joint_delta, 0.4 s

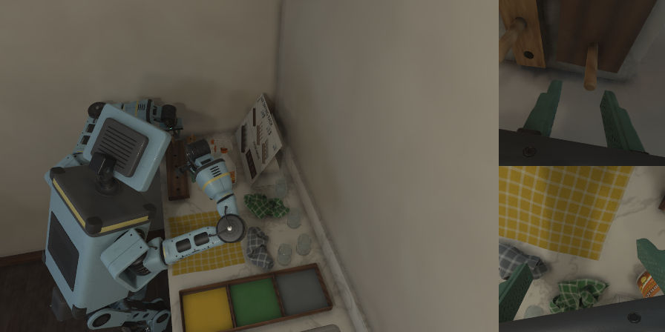R joints 129 34 -67 108 -68 115 -98, 406 -146 269, 0 0 -100, 0 100 0, 110. L joints 134 48 -107 92 -102 91 -79, 584 373 126, 22 36 -91, -86 52 0, 42. Torso joints 426. Base. Camera -115 -1002 1396, 47 52 -71, 75 -66 1

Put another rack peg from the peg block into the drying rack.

L474390521368510476429500 B500500500
